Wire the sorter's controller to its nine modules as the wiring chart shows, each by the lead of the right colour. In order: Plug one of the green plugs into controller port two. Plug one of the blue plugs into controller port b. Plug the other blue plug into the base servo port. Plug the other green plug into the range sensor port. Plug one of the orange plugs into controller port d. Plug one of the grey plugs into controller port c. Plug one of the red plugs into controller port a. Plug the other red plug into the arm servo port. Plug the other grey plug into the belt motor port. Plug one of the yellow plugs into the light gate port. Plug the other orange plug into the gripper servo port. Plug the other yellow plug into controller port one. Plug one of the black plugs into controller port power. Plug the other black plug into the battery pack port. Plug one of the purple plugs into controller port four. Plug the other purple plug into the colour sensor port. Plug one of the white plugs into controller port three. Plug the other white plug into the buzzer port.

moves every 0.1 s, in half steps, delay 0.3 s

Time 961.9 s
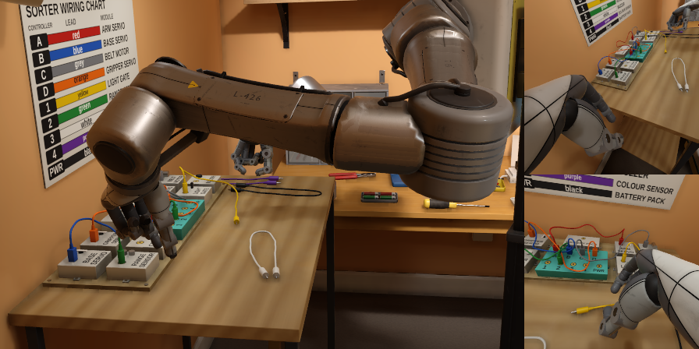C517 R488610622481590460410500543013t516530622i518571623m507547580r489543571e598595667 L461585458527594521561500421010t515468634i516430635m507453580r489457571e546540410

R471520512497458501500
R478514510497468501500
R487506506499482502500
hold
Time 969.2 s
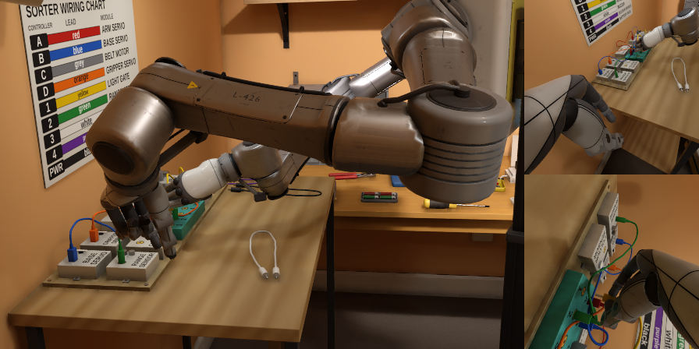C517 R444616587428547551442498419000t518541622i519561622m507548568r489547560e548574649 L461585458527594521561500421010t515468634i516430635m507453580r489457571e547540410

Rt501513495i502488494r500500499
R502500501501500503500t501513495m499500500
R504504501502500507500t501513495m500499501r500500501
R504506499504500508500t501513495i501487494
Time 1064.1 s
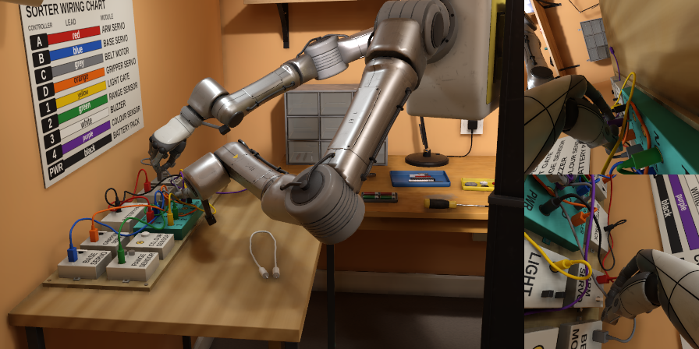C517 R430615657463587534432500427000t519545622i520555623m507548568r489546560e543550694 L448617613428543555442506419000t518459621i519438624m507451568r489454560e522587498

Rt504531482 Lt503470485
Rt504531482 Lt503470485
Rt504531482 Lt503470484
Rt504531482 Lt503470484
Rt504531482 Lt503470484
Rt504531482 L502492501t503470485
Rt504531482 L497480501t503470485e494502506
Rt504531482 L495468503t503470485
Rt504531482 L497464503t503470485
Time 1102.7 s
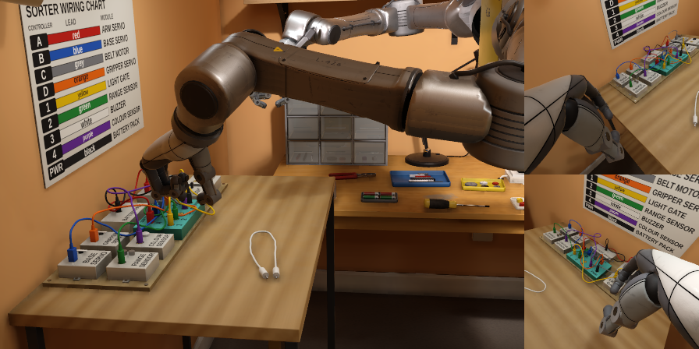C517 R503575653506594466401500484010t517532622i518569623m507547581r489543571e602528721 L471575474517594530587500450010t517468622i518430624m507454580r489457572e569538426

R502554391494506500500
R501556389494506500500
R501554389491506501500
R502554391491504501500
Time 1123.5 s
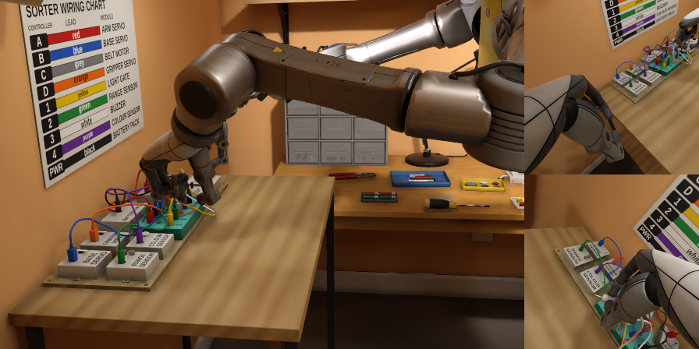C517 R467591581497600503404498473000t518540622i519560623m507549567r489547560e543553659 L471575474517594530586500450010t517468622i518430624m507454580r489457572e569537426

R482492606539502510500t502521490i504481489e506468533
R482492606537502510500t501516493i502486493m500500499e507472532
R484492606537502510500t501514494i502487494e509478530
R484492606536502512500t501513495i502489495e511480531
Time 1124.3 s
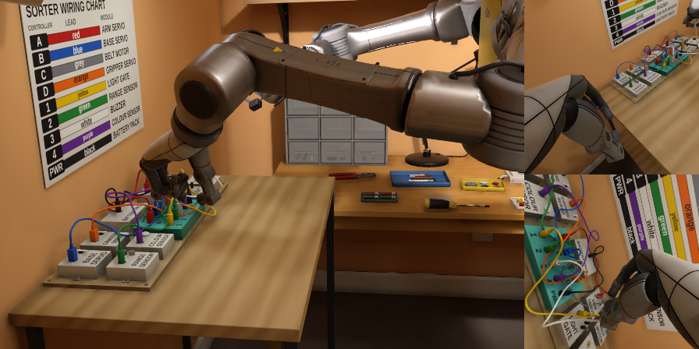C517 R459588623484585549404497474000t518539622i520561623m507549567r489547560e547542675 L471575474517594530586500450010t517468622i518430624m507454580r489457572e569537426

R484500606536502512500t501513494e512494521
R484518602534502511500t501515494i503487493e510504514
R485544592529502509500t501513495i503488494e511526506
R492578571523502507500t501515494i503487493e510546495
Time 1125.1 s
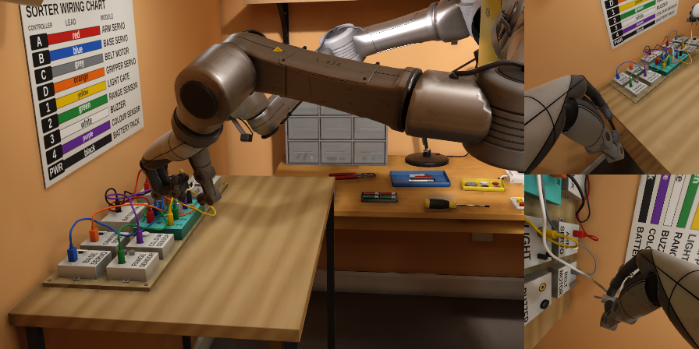C517 R451597666477550584403496475000t518539622i522561623m507549568r489547560e553543684 L471575474517594530587500450010t517468622i518430624m507454580r489457572e569537426

R503556503503498503500t504529484i503475483e499538472
R505538504504498501500t504529484
Rt503525488i505477486m500500499
R502504501500500500500t502520492i503482490m500501498r500501499
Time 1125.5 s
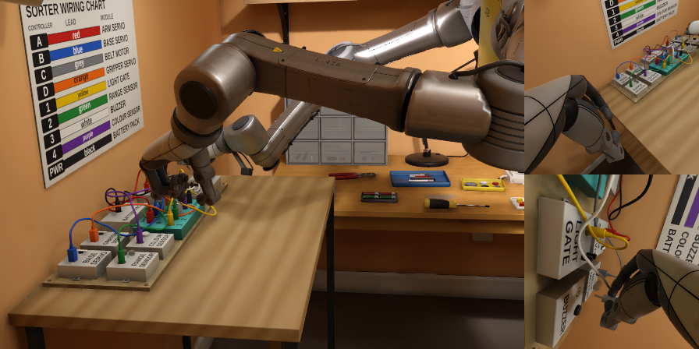C517 R450615668476544586403496475000t518539622i520560623m507549568r489547560e553555678 L471575474517594530587500450010t517468622i518430624m507454580r489457572e569537426

R502498501t501514495i502487494
Rt501514495r500500499
Rt501514494m500499501r500499500
Rt502515494
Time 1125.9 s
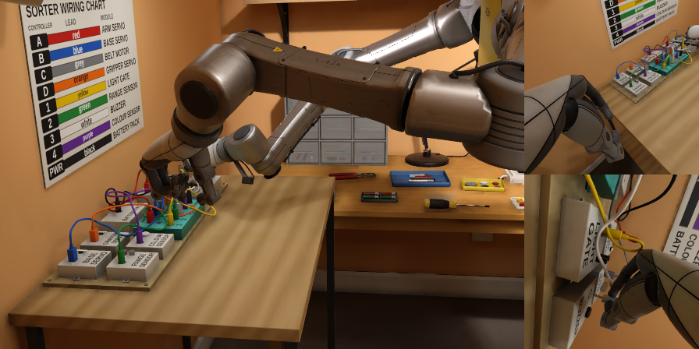C517 R450618669475543587403496474000t518539622i520560623m507549566r489548559e554558676 L471575474517594530586500450010t517468622i518430624m507454580r489457572e569537426

R502500501t502515494
R499504502504500501500t502515494m500500501r500500501
R499506502t502515494
R501506503t502515494
R503506503t502515494
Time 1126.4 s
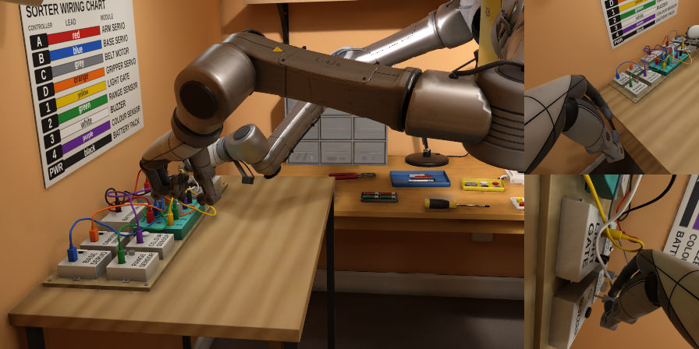C517 R450618669475543587403496474000t518539622i519561623m507549567r489547559e554558676 L471575474517594530586500450010t517468622i518430624m507454580r489457572e569537426

R504508501t502515494
R502506501t502515494
R502504501t502515494
Rt502515494
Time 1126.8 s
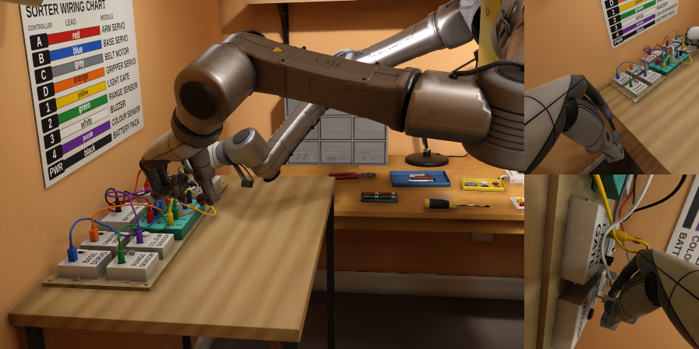C517 R450620669475542587403496474000t518539622i519561623m507549567r489547560e554559675 L471575474517594530586500450010t517468622i518430624m507454580r489457572e569537426

Rt502516493i503485492
Rt502520491i504481489
R502502501t503524489i505478487
R504506499499500504500t503527487i505476484
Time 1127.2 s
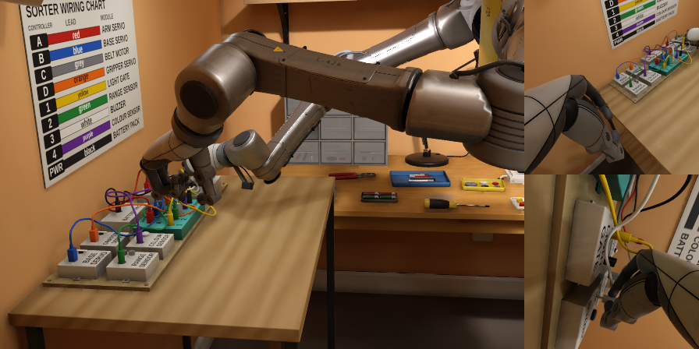C517 R450621669475542587403496474000t518539622i519561623m507549567r489547560e554560674 L471575474517594530586500450010t517468622i518430624m507454580r489457572e569537426

R504514499t504530485i506474482
R502520501t504531483i506473480
R501524503t504531483
R501526503500500500500t504531484
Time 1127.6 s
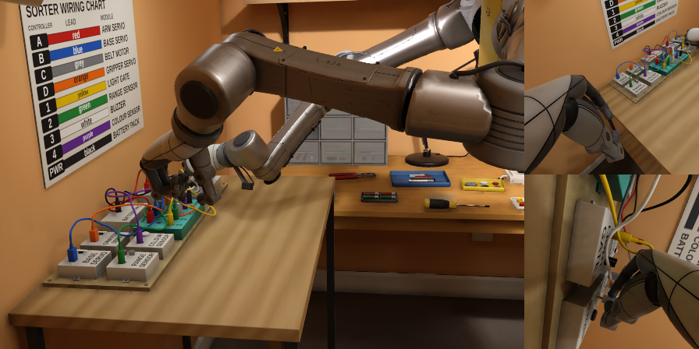C517 R450621669475542587403496474000t518539622i519560623m507549567r489547560e554560674 L471575474517594530586500450010t517468622i518430624m507454580r489457572e569537426

R501526503t504531484i506473481
Rt504531484
Rt504531484
Rt504531484
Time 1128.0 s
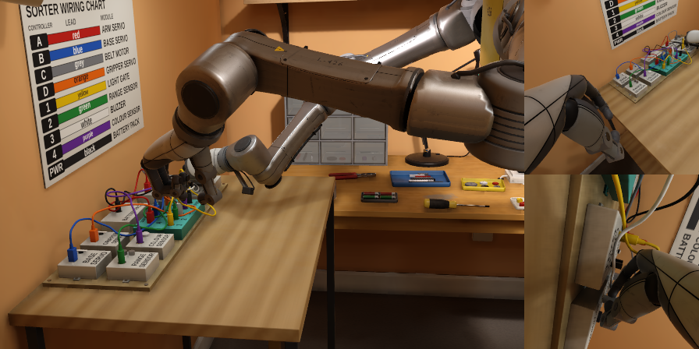C517 R450624668475541588403494475000t518539622i519560623m507549567r489547560e554563672 L471575474517594530586500450010t517468622i518430624m507454580r489457572e569537426

Rt504531484
R503518505t503527487i505477485m500500501r500499501
Rt501511495i502493494m500501504r500498505
Rt499493500i499510500m500498509r500497508
Rt498488500i498515501m500499507r500499506
Rt498486501i497517502m500499505r500499506
Rt498486502i498513502m500500502
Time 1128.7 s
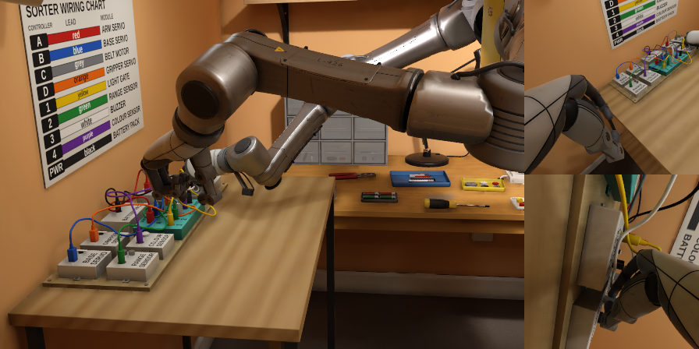C517 R450624668474541588403494474000t518539622i519559623m507549568r489546561e554563672 L471575474517594530587500450010t517468622i518430624m507454580r489457572e568538427

Rt498488503i499508501m500500504r500499503
Rt498490502
R508496494m500500503
R511480480t499494502i499500500
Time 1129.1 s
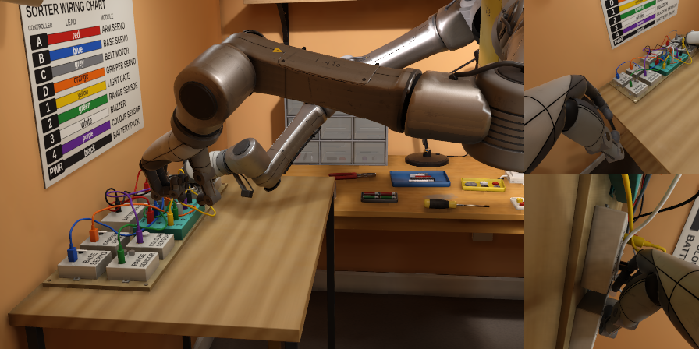C517 R450625668474541587403495474016t516530620i517576623m507547577r489544570e554563672 L471575474517594530587500450010t517468622i518430624m507454580r489457572e569537426

R513450473492496506500i500498500e497474522
R512418475481492513500t501504500i500497500e505456548
R520404477472488516500t501506499i500497500e519452565
R528400471467486519500t501506499i500497500e530456569
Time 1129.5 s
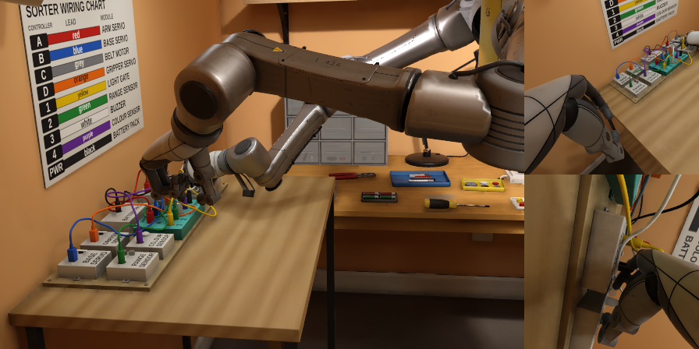C517 R451624667475542587403495474027t515520623i517580624m507547580r489543571e554563672 L471575474517594530586500450010t517468622i518430624m507454580r489457572e569537426

R541420459462482519500e536472562
R555446442462480519500e541492553
R567470431462478519500i500499500e545512542
R572486429462478519500e548524534
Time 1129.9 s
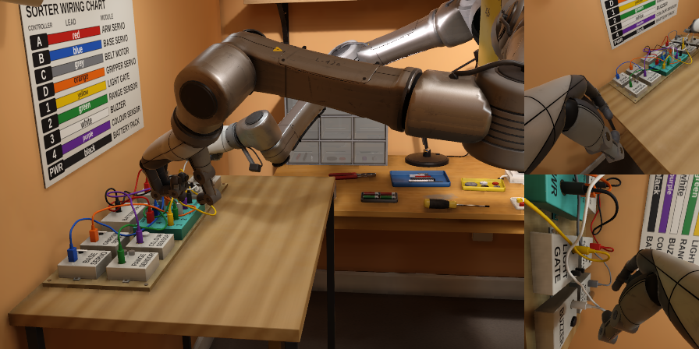C517 R453609661465551579406483470022t515524623i517577624m507547580r489543571e558553685 L471575474517594530586500450010t517468622i518430624m507454580r489457572e569537426

R572496429463476517500e548532528
R572502429463474517500e549536524
R566502433465474516500e544534519
R558502443470476513500
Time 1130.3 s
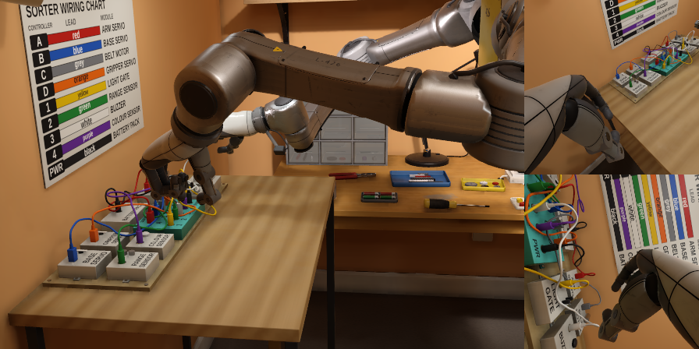C517 R465600646445564554416459464019t516526622i517575624m507547580r489543571e568554695 L471575474517594530586500450010t517468622i518430624m507454580r489457572e569537426

R549502453475480511500
R537502464480484508500
R525500476488490505500
R511500491495494503500
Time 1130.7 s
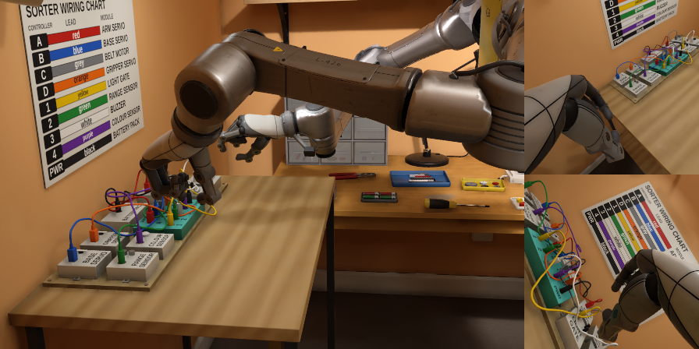C517 R476600633432567530427443462019t516526622i517575624m507547580r489543571e577560700 L471575474517594530586500450010t517468622i518430624m507454580r489457572e569538426

hold
R501500503
hold
hold
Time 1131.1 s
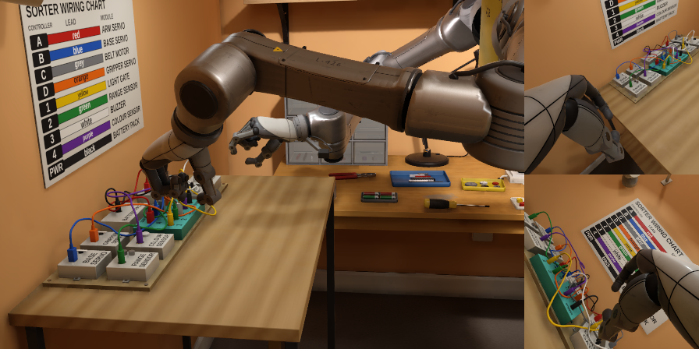C517 R483600625427567516433436462019t516526622i517575624m507547580r489543571e581564701 L471575474517594530586500450010t517468622i518430624m507454580r489457572e569538426

hold
hold
hold
hold
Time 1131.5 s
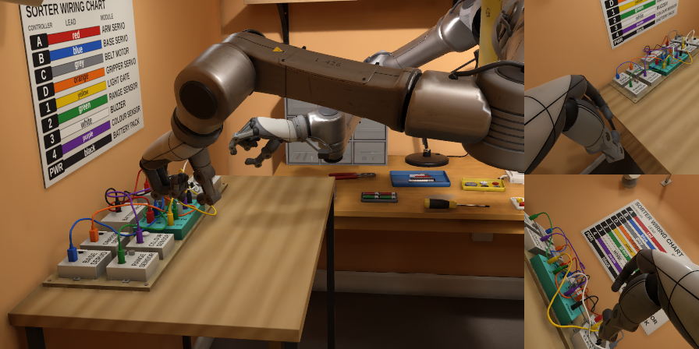C517 R483600625427566515434436462019t516526622i517575624m507547580r489543571e581564701 L471575474517594530586500450010t517468622i518430624m507454580r489457572e569538426

hold
hold
hold
hold
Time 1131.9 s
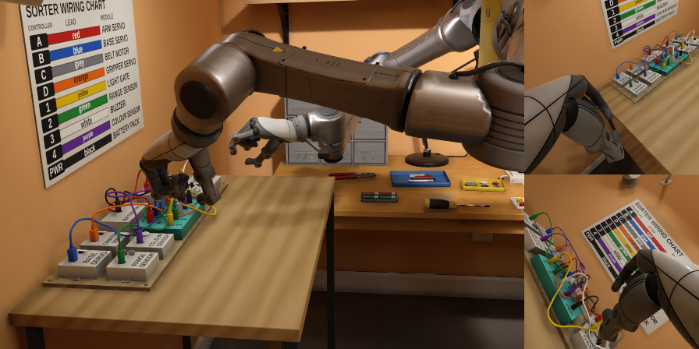C517 R483600625427566515434436462019t516526622i517575624m507547580r489543571e581564701 L471575474517594530586500450010t517468622i518430624m507454580r489457572e569538426

done
